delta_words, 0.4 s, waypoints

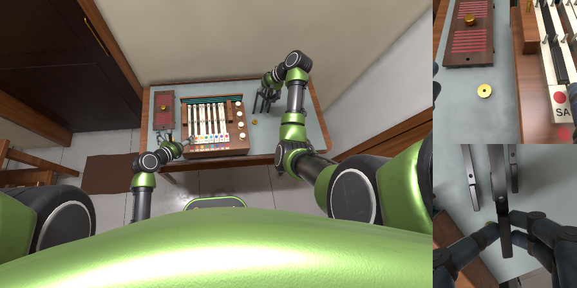R 244 762 530, 9 100 -2, 96 -9 -25, 6, tips 0 -12 143, 12 11 146, -12 11 146. L -179 768 338, -6 65 76, 99 11 -1, 126, tips 0 75 146, 12 -74 146, -12 -74 146. Base. Camera 918, 0 93 36, 100 0 0

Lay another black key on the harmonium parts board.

R right 75 down 79 away 35 tipaway 1 ccw 2 close 6t500516493i500485493m500485494 L left 1 tipaway 0 close 1t500499500i500500500m500500500 B500500500
